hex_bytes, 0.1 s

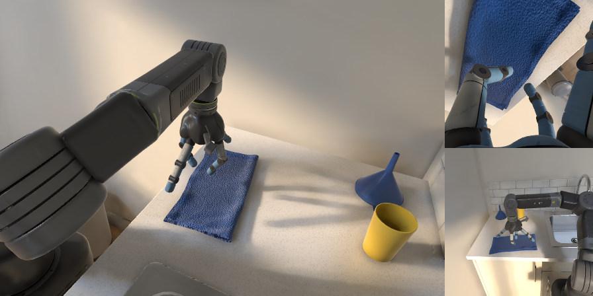R -25 437 551, 0 100 0, -84 0 54, 32, tips 0 -24 147, 114 0 129, 0 24 146, -114 0 129. Camera 1414, 3 57 82, 100 -5 0

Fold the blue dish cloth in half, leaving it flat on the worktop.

8F17D480B8027FC72BC83800800800800800800800800800800800800
